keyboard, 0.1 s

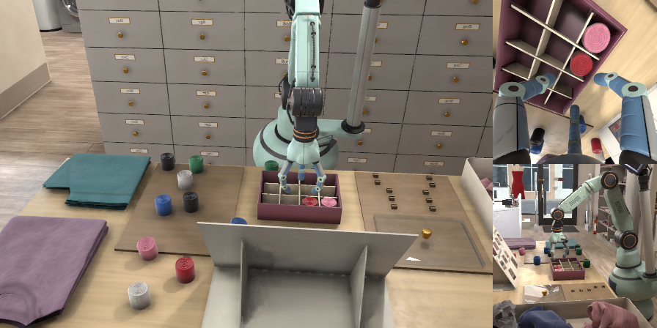R 148 713 1052, 0 100 0, -11 0 -99, 67, tips 0 -42 146, 36 21 147, -36 20 146. Base. Camera 822, 0 52 85, 100 1 0

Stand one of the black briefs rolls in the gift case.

> a18 r3 w1
